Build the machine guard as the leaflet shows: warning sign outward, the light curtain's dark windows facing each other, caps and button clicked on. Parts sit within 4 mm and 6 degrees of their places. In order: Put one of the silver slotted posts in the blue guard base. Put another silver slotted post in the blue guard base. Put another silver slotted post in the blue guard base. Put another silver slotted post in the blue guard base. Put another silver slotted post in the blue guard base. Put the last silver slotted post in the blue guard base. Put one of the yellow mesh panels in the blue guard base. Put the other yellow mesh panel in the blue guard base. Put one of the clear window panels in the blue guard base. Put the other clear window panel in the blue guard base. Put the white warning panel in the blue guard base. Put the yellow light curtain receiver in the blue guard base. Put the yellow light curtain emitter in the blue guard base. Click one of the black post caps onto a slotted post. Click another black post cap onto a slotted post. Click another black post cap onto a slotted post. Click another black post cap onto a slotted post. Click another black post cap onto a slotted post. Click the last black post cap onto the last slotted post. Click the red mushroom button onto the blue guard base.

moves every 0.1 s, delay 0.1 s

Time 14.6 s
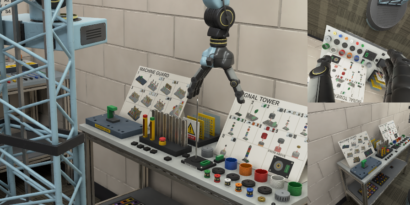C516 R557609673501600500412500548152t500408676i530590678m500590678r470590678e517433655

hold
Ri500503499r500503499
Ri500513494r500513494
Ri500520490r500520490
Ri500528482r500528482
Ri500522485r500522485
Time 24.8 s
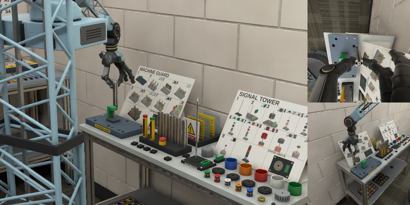C516 R451645863507600506576491565013t500481675i530595676m500517677r470595676e412515767

R494510496e494505499
R493514494e493508500
R494515494
R497514496
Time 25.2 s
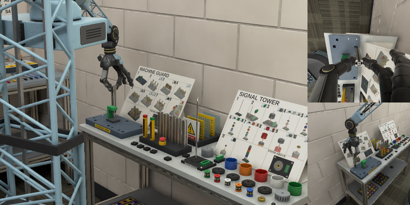C516 R448650861507600506576491565013t500481675i530595676m500517677r470595676e410517766

R499511499
R501512499
R500513500
R500513500
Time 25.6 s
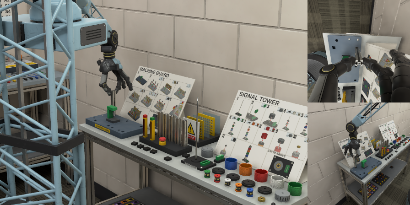C516 R448655861507600506576491565013t500481675i530595676m500517677r470595676e410521766

R500511500
R500506500
hold
hold
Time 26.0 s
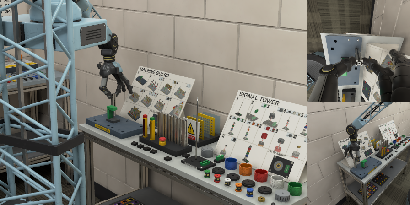C516 R448659861507600506576491565013t500481675i530595676m500517677r470595676e411525766

hold
Rt500510496m500484494
R500500499t500499500m500499500
Rm500501500
R500500500
Rt500499500
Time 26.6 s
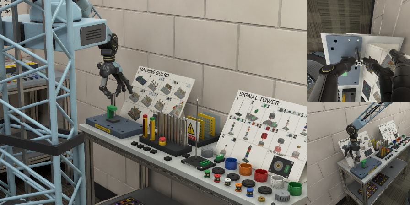C516 R448659860507600506576491565017t500479675i530595676m500519678r470595676e411525766

R501498500m500500499
R501495500t500496500m500503500
R500490500t500496500
R500484500m500503500
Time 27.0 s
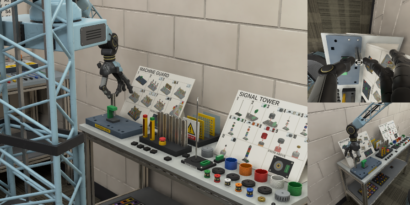C516 R448658860507600506576491565021t500477675i530595676m500521677r470595676e411524766

R500480500i500514493m500502500r500514493
R503481496t500496500i500517491m500504500r500517491
R507485491t500496501i500517490r500517490
R513489483i500515489r500515489
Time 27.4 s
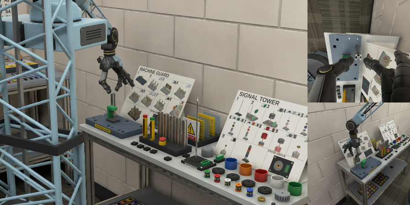C516 R448650860507600507576491565028t500473675i530608669m500525677r470608669e409517766

R520491475i500513490r500513490e500476501
R528493465i500510492r500510492
R534495458i500506495r500506495
R538497453
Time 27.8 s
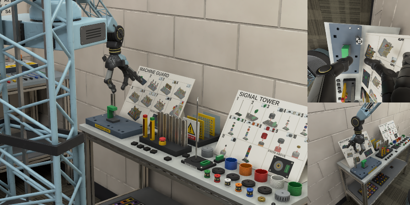C516 R458647848507600507576490565032t500471676i530623659m500526678r470623659e409506766

R539498451
R539500449e525473497
R539501449
R539502449
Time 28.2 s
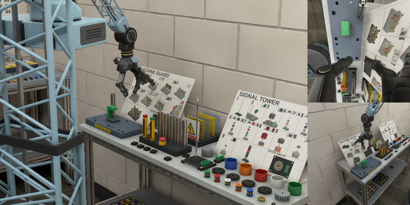C516 R474647827507600507576490565032t500471676i530624657m500526678r470624657e419492765

R541501450
R540502450
R539503450e544484490
R537503451
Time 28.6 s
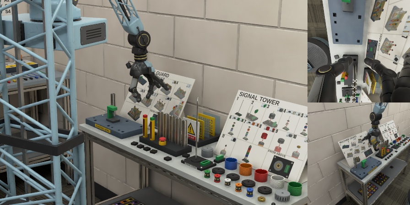C516 R492648803507600507575490565032t500471676i530624657m500526678r470624657e441480761

R536503454
R531502461
R524502469
R515501481
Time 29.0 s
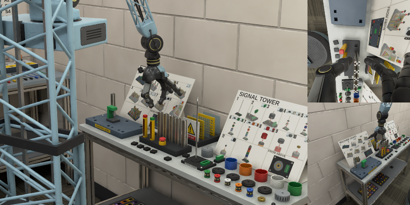C516 R504649788507600506575490565032t500471676i530624657m500526678r470624657e456477756

R509501488
R504501494
hold
hold
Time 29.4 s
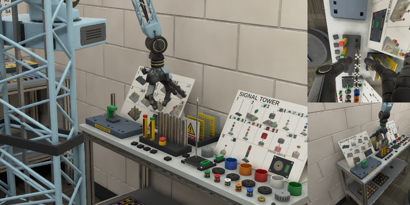C516 R508649783507600506576491565032t500471676i530624657m500526678r470624657e463475754

hold
R500505500
R501511500
R501517500
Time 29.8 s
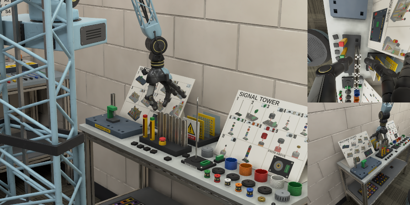C516 R508651783507600506576491565032t500471676i530624657m500526678r470624657e463476754

R500519501t500502500m500499501
R499518500t500505500m500496501
R499513500t500509500m500492500
R500507500501501500500t500505500m500494500
